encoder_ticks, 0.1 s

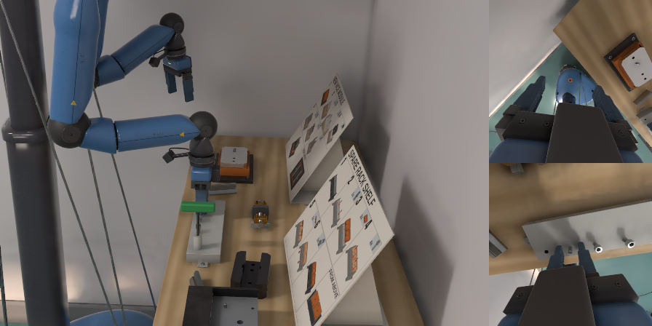R joints -11 -17 109 0 -92 19, 327 -170 903, 0 0 -100, -15 -99 0, 30. L joints 29 -19 137 0 -111 0, 296 333 1051, 12 6 -99, 48 -88 0, 94. Torso joints 845. Base. Camera 205 -1689 1700, 14 90 -40, 99 -13 4
1927,1860,3286,2046,999,2266,30,2376,1837,3607,2050,786,2047,94,845,0,0,2048

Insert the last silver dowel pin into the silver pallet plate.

1927,1861,3283,2047,1001,2265,0,2376,1837,3607,2050,786,2047,94,845,0,0,2048
